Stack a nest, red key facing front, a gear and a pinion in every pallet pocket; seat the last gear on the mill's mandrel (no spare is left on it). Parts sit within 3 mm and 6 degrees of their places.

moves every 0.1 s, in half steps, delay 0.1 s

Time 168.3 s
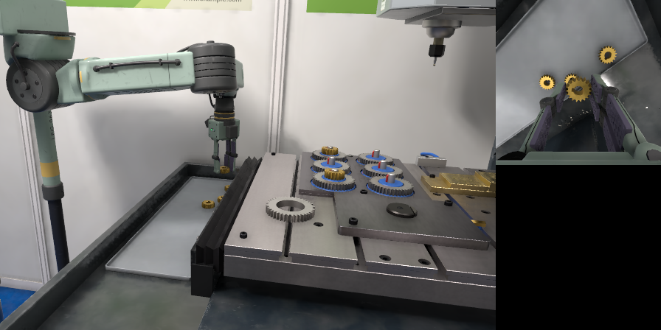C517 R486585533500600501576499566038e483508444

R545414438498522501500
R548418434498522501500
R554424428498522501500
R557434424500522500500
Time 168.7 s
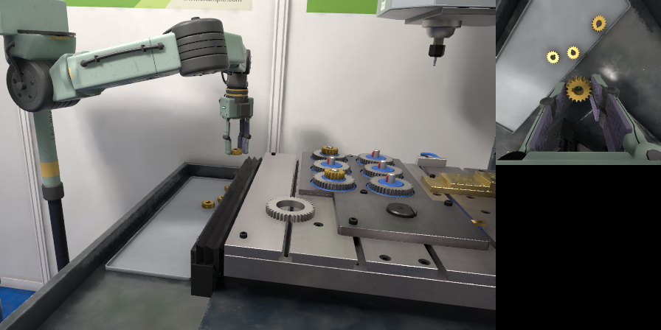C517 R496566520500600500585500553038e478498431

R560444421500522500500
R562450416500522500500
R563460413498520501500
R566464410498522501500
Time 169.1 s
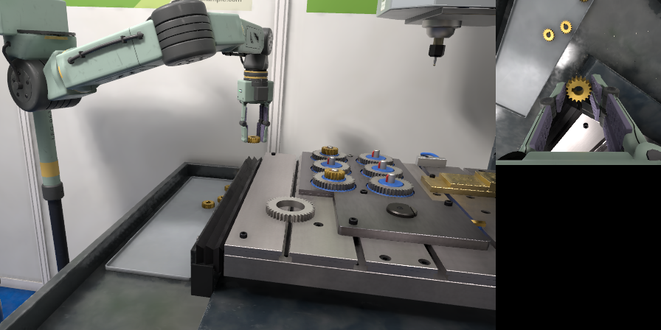C517 R508554503500600501592500538038e473493420

R564474411500522500500
R567478408499522498500
R567484408499520498500
R568488409500520500500
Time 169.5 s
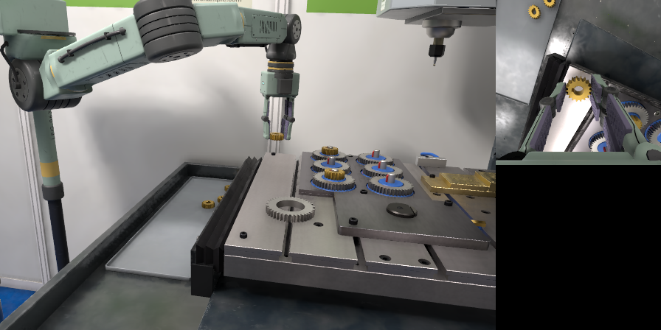C517 R524547482500600501598500521038e467492411

R569494407500522500500
R568496409497520499500
R567498408497518499500
R561498414499514498500
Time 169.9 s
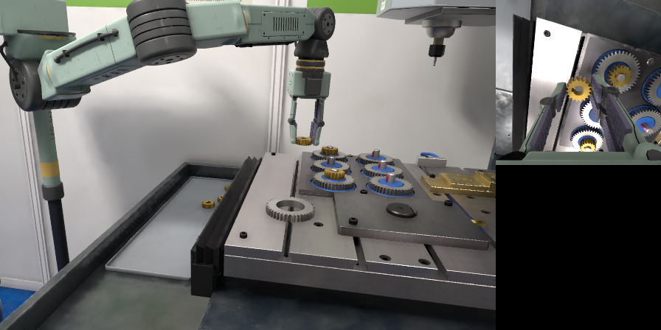C517 R537546464499600501600501508038e467493409

R551500431499510498500
R537500451
R517500478
R506500493
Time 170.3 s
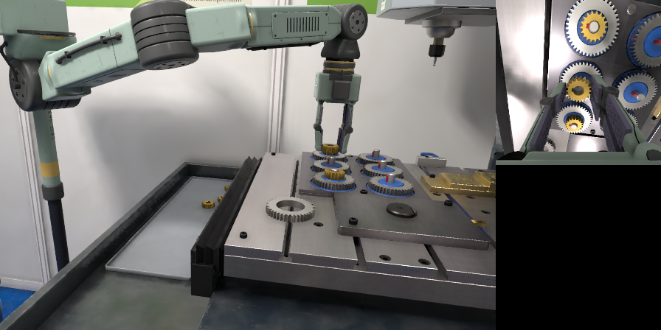C517 R548546449500600501600500500038e468495410

hold
hold
R501510502
R501518502
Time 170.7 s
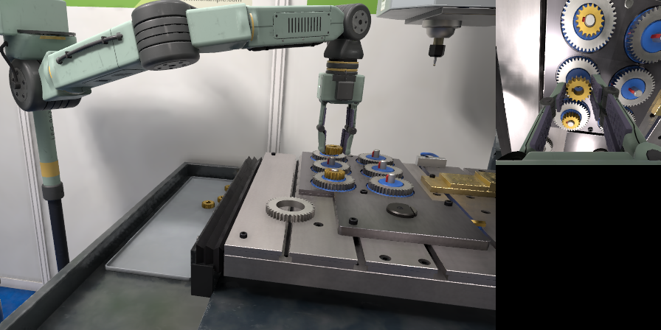C517 R549546449500600500600500501038e468495410

R500522500
R500522500
R500520500
R500518500
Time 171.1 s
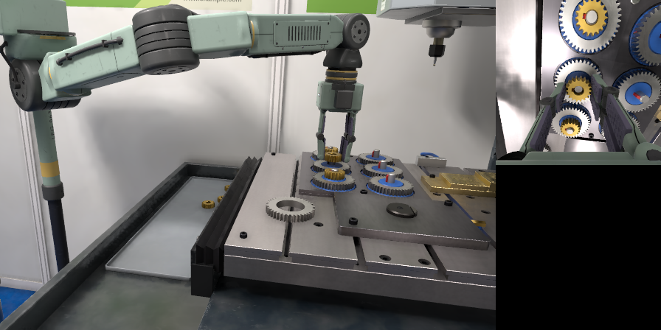C517 R549551449500600500600500501038e468497409

R500512500
hold
hold
R500502500500500500514
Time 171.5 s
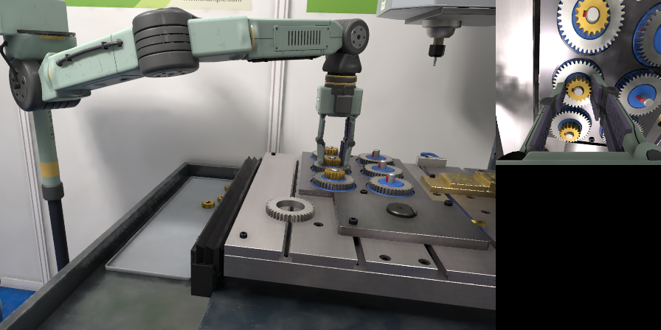C517 R549552449500600500600500501038e468498409

hold
hold
hold
hold
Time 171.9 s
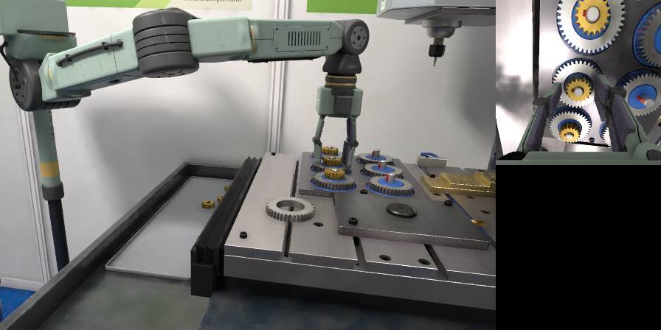C517 R549553449500600500600500501052e468498408

hold
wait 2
R497478503
R492458512
R474458538500502500500
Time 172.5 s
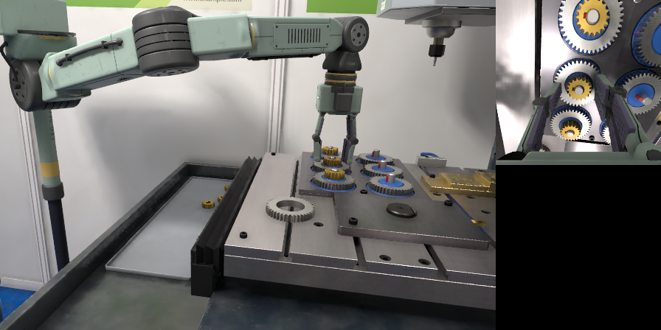C517 R549550449500600500600500501052e468498409

R455476567498506501495
R443490584496510501500
R438496590497512503500
R436500589497512503500
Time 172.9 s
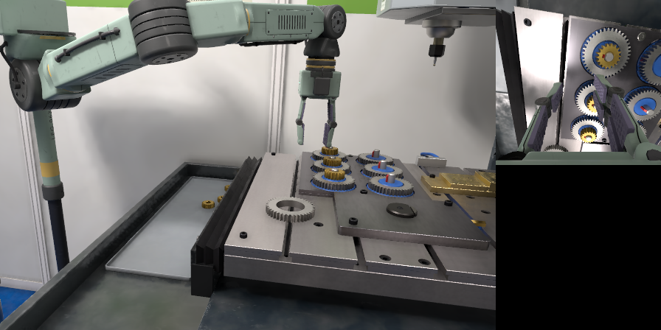C517 R539545463500600498600500496047e467493410

R434504590495512504500
R435506587495512504500
R435512587494512502500
R434516584496512501500
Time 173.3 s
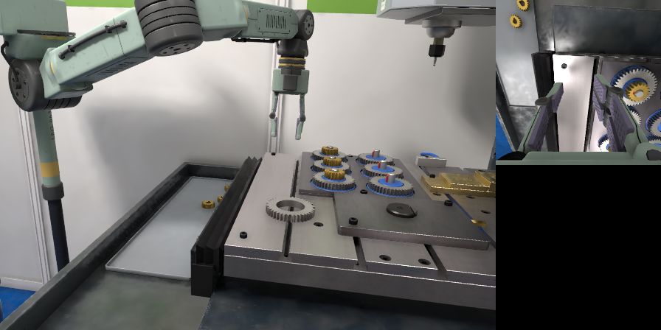C517 R523547484498600494599501485047e469488416

R431522582497512503500
R431530576497514503500e522512534
R432538574494514502500e526528535
R432546567494512502500e525528537
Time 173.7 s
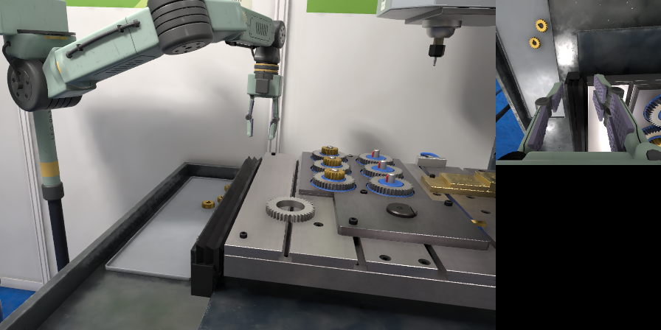C517 R510552499496600492597502477047e472488422

R431554561496512501500
R431568550496512501500
R435576538496512501500
R440584528496514501500
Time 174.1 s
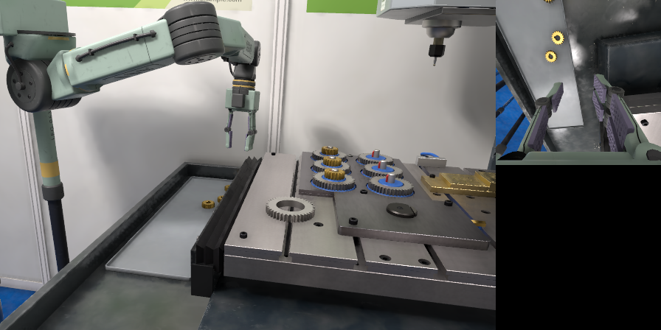C517 R495564511495599488595501468047e477493430

R442590522496514501500
R446592516494512502500
R448592516494512502500
R452592514496510501500
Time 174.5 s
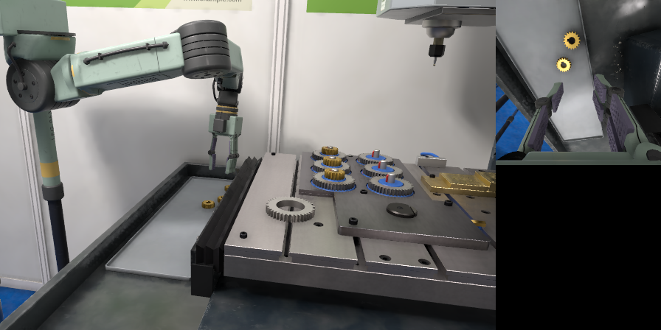C517 R483584515492598484591501459047e480500436

R462586513497508499500
R473570508
R484552504500502500500
R494526502
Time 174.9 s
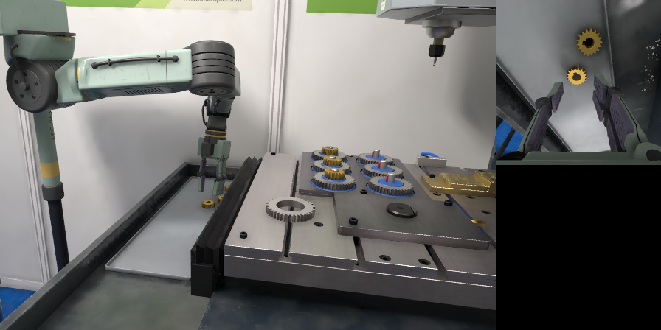C517 R476600517491598483589500455047e483509443

hold
hold
hold
hold
R502514499
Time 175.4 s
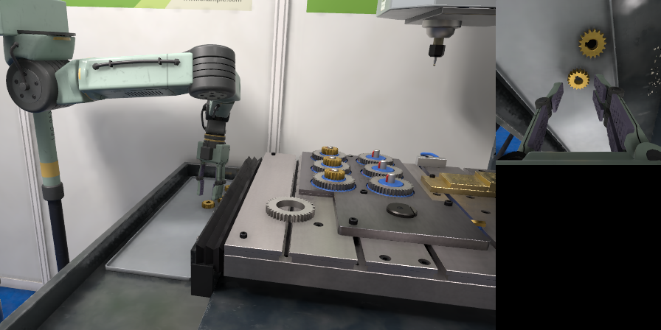C517 R475602517491598483589500454047e483511443

R502528499500502500500
R500530500
R498522501
R500514500
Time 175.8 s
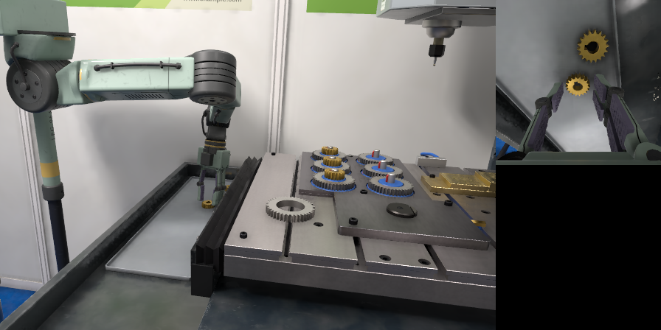C517 R475607517491598483589500454047e484513444

R500508500
hold
R500500500
R500500500500500500479
hold
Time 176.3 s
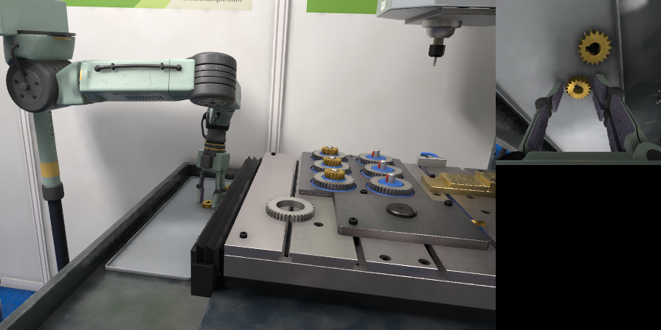C517 R475609517491598483589500454047e484514444

hold
hold
hold
hold
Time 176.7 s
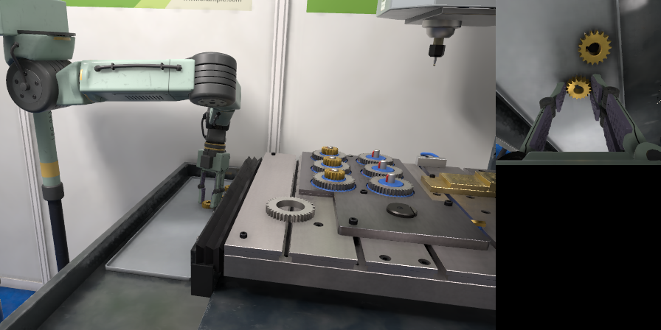C517 R475609517491598483589500454038e484514444

hold
hold
R502476499
R503448497
R509418486500494500500
